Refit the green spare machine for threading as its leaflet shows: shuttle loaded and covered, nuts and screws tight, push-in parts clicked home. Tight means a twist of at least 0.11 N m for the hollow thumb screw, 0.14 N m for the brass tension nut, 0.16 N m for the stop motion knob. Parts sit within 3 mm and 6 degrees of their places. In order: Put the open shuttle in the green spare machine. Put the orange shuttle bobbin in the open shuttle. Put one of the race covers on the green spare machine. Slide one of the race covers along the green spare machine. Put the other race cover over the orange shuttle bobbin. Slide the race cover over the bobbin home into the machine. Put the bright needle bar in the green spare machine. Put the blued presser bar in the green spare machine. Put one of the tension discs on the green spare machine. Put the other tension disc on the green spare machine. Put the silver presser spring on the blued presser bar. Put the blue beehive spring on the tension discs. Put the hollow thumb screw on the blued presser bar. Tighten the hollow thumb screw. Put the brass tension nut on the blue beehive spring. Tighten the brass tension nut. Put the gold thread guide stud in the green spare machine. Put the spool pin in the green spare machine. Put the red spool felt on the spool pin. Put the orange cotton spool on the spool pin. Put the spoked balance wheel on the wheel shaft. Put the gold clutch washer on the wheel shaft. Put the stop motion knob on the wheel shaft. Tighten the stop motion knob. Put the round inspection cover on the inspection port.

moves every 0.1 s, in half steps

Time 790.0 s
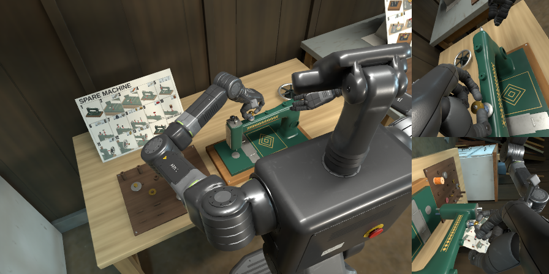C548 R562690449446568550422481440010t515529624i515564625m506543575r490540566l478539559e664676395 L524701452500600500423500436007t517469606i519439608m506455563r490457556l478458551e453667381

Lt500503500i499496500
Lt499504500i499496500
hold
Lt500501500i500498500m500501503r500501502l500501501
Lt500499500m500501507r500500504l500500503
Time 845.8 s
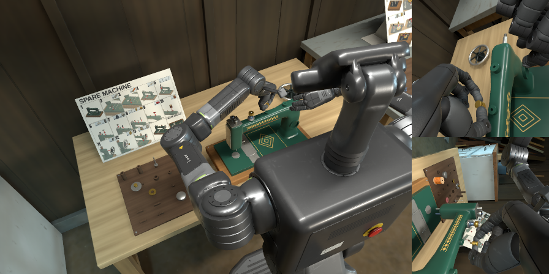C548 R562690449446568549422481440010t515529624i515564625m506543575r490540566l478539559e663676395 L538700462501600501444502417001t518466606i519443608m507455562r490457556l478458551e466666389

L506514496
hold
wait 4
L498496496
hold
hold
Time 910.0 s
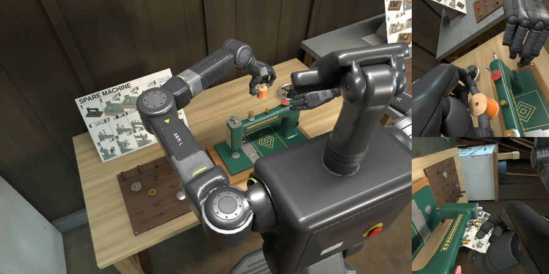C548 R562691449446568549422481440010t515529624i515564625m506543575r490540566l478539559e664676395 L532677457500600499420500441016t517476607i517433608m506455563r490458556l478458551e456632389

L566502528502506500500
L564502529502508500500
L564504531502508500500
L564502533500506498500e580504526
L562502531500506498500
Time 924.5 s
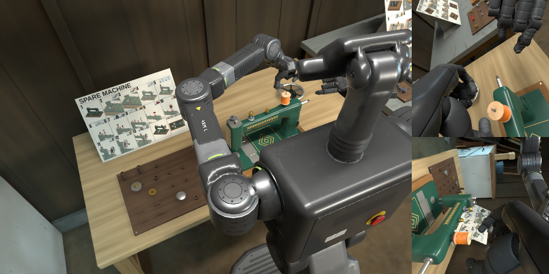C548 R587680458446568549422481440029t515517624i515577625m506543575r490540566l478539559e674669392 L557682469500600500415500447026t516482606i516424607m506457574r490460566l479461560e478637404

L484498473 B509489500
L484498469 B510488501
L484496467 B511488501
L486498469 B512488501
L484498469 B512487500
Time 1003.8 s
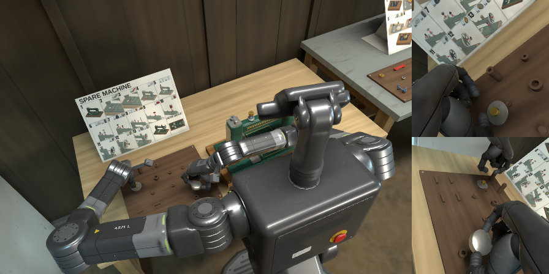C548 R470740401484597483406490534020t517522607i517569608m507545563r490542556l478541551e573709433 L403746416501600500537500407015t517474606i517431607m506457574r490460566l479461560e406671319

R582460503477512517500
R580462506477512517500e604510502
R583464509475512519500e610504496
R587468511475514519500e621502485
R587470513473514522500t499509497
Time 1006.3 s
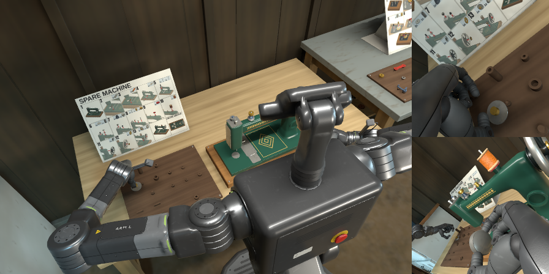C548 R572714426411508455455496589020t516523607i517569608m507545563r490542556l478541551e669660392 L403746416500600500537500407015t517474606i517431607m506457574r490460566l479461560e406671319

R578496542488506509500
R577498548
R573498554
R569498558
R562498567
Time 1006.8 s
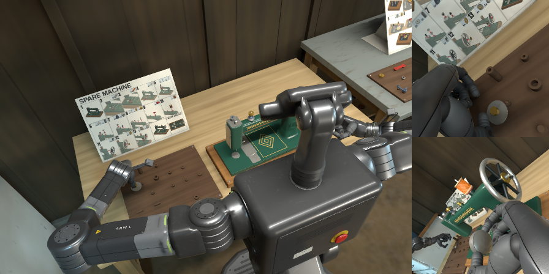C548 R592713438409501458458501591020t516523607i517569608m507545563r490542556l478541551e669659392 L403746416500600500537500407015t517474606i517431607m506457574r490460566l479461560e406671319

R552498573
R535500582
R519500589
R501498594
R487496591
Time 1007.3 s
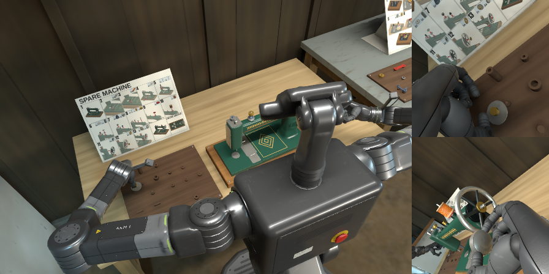C548 R602713461409500458458501591020t516523607i517569608m507545563r490542556l478541551e665667402 L404746416500600500537500407015t517474606i517431607m506457574r490460566l479461560e406671319

R469496584
R454498575e467530552
R449498559
R450498547
R460502532
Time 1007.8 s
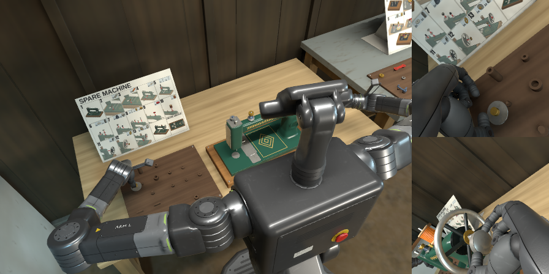C548 R592713479409500458458501591020t516523607i517569608m507545563r490542556l478541551e658675414 L403746416500600500537500407015t517474606i517431607m506457574r490460566l479461560e406670319

R471498524
R483496513
hold
hold
Rt502509497
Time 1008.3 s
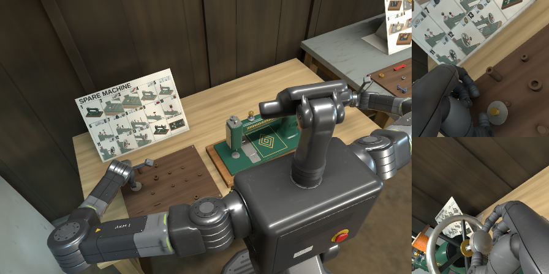C548 R588713483409500458458501591020t516523607i517569608m507545563r490542556l478541551e655676416 L403746416500600500537500407015t517474606i517431607m506457574r490460566l479461560e406670319

hold
hold
hold
R498498498
hold
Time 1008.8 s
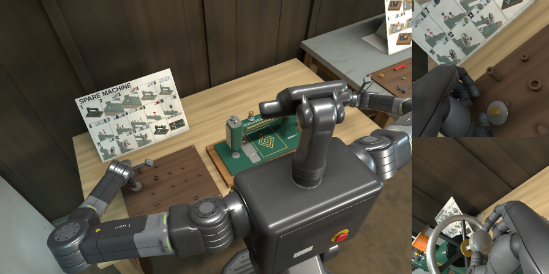C548 R588713483409500458458501591020t517523607i517569608m507545563r490542556l478541551e655676416 L403746416500600500537500407015t517474606i517431607m506457574r490460566l479461560e406670319

hold
hold
R500498498504500502500
R500498498510500505500
R498498498514500507500
R498498498519500509500
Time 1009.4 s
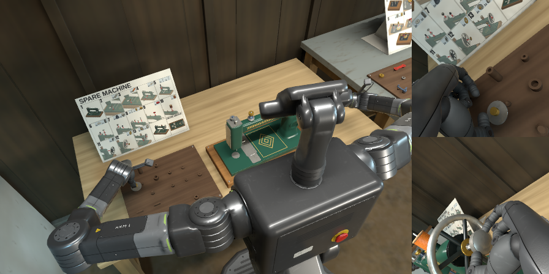C548 R588713482409500458458494591020t517523607i517569608m507545563r490542556l478541551e655678417 L403746416500600500537500407015t517474606i517431607m506457574r490460566l479461560e406670319

R498498498523500511500
R498498498527500513500
R496498496529500512500
R496498496529500512500
R496498496527500513500
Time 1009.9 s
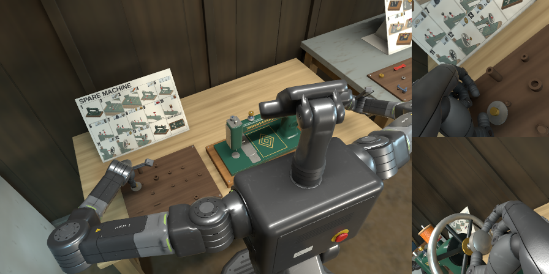C548 R587713482409500458460469586020t517523607i517569608m507545563r490542556l478541551e652682419 L403746416500600500537500407015t517474606i517431607m506457574r490460566l479461560e406670319

R496498496529500512500
R496498496529500514500
R496498498529500514500
R496498498529500514500e477518517
R496498496529500512500
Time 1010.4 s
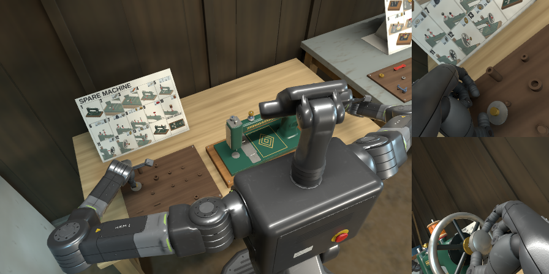C548 R586713481409500459466443575020t517523607i517569608m507545563r490542556l478541551e647688422 L403746416500600500537500407015t517474606i517431607m506457574r490460566l479461560e406670319

R496496496525500511500
R498496496521500509500
R498498496514498507500
R498498498510498505500
R500496500506500504500
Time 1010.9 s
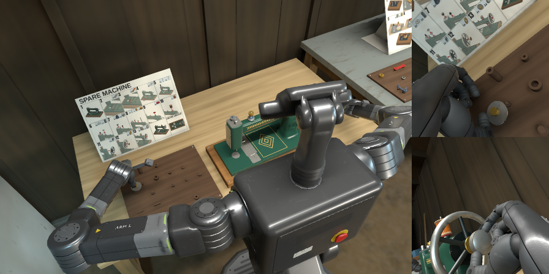C548 R585713481409500458470429564020t517523607i517569608m507545563r490542556l478541551e643692425 L403746416500600500537500407015t517474606i517431607m506457574r490460566l479461560e406671319

hold
R500498498
hold
hold
R498496498
R496496496
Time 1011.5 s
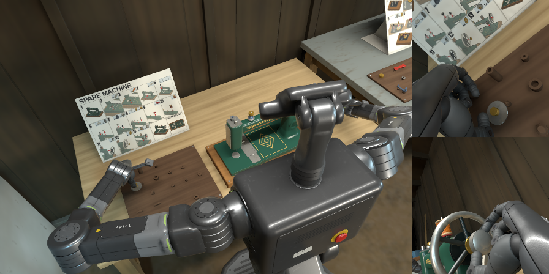C548 R585713481409500458471428564020t517523607i517569608m507545563r490542556l478541551e642692425 L403746416500600500537500407015t517474606i517431607m506457574r490460566l479461560e406671319

R494496496
R494496496
R494496496
R496498496
R496498496t500508497i502489495
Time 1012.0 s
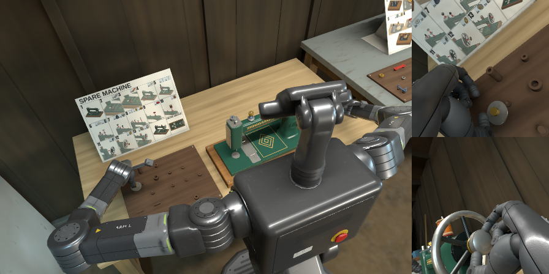C548 R584713480409500458471428564020t517523607i517569608m507545563r490542556l478541551e643692424 L403746416500600500537500407015t517474606i517431607m506457574r490460566l479461560e406671319

R496498496
R496498496
R496498496
hold
R498498496
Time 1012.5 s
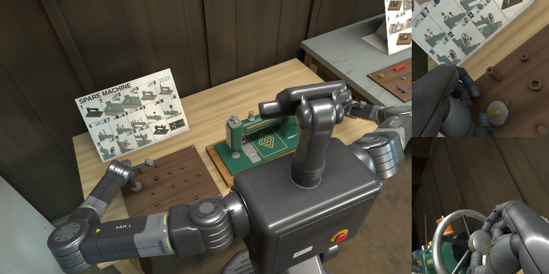C548 R583713480409500458471428564020t517523607i517569608m507545563r490542556l478541551e643691424 L403746416500600500537500407015t517474606i517431607m506457574r490460566l479461560e406671319

R498498496
R502498498
hold
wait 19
R500498498496500498500
R500498496484500493500
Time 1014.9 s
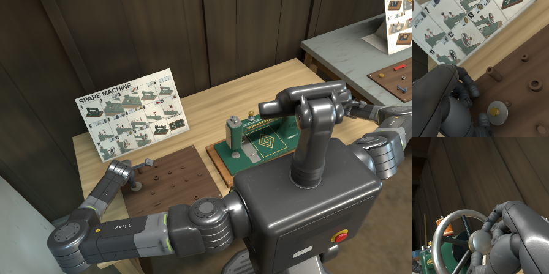C548 R583713480409500458471429564020t517523607i517569608m507545563r490542556l478541551e644691424 L403746416500600500537500407015t517474606i517431607m506457574r490460566l479461560e406671319

R498498496471500486500
R498498496465500484500
R498498496465500484500
R498498496465500484500
R498498496465500482500
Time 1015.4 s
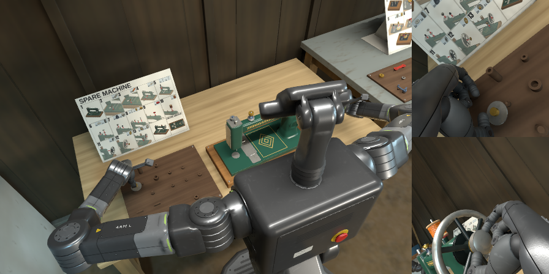C548 R583713480409500459463457583020t516523607i517570608m507545563r490542556l478541551e650685420 L404746416500600500537500407015t517474606i517431607m506457574r490460566l479461560e406671319

R498498496465498482500
R498498496465498484500
R498498496465500484500
R498498496463500482500
R498498496463500482500
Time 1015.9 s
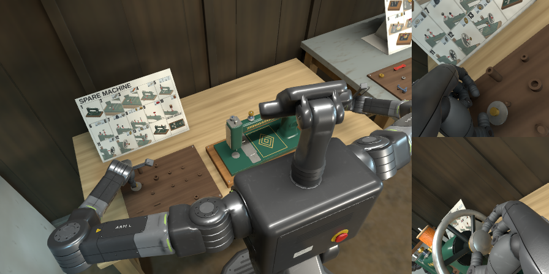C548 R582713480409500458459492591020t516523607i517570608m507545563r490542556l478541551e655678416 L403746416500600500537500407015t517474606i517431607m506457574r490460566l479461560e406671319

R496498496465500482500
R498498496465500484500
R498498496463500484500
R498498496465498484500
R496498496469498484500
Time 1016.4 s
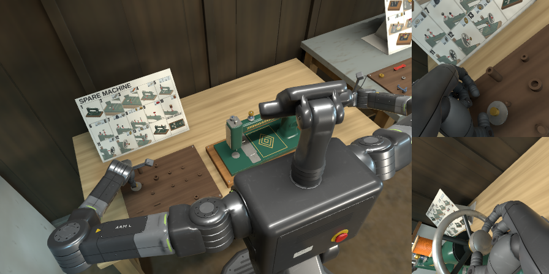C548 R582713480409500458460526588020t517523607i517570607m507545563r490542556l478541551e658673413 L403746416500600500537500407015t517474606i517431607m506457574r490460566l479461560e406671319

R496498496481500491500
R498498498
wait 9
R500498498
hold
hold
hold
R502496500
hold
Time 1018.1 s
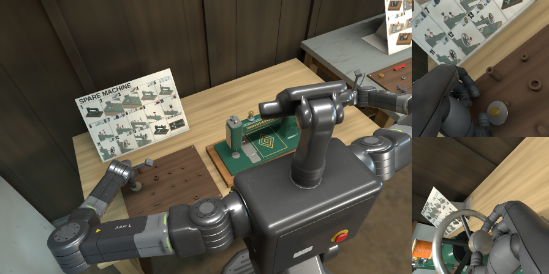C548 R582713480409500458460531586020t516523607i517570608m507545563r490542556l478541551e659672413 L403746416500600500537500407015t517474606i517431607m506457574r490460566l479461560e406671319

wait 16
R500498498
R498498498
hold
hold
hold
hold
R498498498
hold
hold
Rt500503499i500498499m500500501r500500501l500500501
Rt500497500i500504500m500500502r500499502l500499502
Rt499497500i502505500m500500503r500499503
R498498498t494498500i506503500m500500503l501499502
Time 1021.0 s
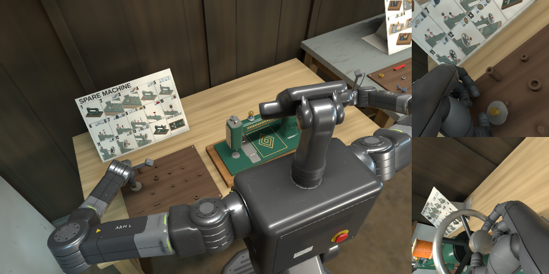C548 R582713479409500458461531586023t516521606i517573608m507545565r490542558l478541553e659672413 L403746416500600500537500407015t517474606i517431607m506457574r490460566l479461560e406671319

Rt488501500i511499500r500500502
Rt485503500i513495500m500500502l501500502
Rt489504500i510494500r500500502
Rt496506500i503494500m500500502
Rt503508499i498492498
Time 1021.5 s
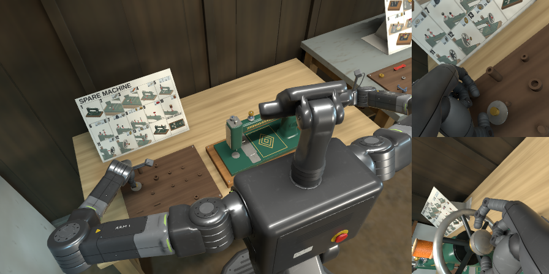C548 R582713479409500458461531586019t500523607i532569608m507545568r490541561l479540555e659672413 L403746416500600500537500407015t517474606i517431607m506457574r490460566l479461560e406671319

Rt506510499i495491498
Rt507506499l500500501
Ri496495498r500500501
Rt507504499i495495498
Rt508504498i494496497m500500501
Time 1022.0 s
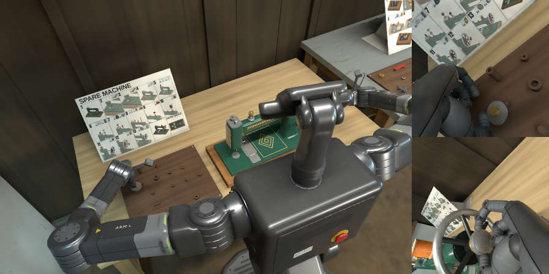C548 R582713479409500458461531586013t504527607i530565608m506545569r490541562l479540556e659672413 L403746416500600500537500407015t517474606i517431607m506457574r490460566l479461560e406671319

Rt509504498i493496497
Rt510504497i493495497
Rt509504497i493494497
Rt509504497i495493497
Ri497492497
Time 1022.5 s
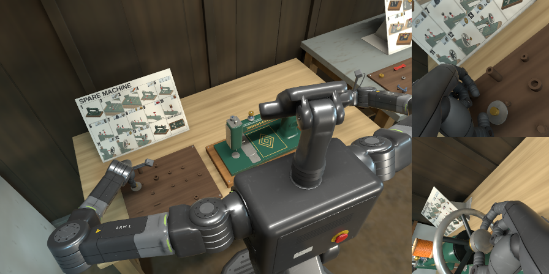C548 R582713479409500459461531586018t514525607i519571608m506545570r490541562l479540556e659672413 L403746416500600500537500407015t517474606i517431607m506457574r490460566l479461560e406671319

Rt503498499i498500499
Rt501496499i499503499
Ri500504500
Rt496498500i504502500
Rt490500500i509499500
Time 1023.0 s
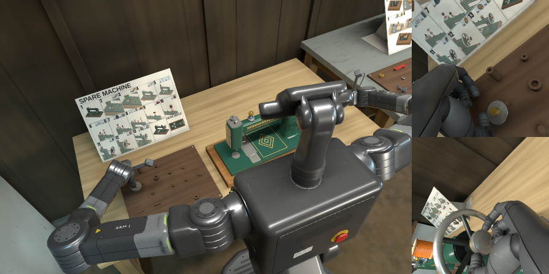C548 R582713479409500459461531586024t516520606i518574608m506545570r490541562l479540556e659672413 L403746416500600500537500407015t517474606i517431607m506457574r490460566l479461560e406671319

Rt486502500i513496500
Rt487504500i512495500
Rt494505500i506494500
Rt500508500i499493499
Rt505509499i495491498
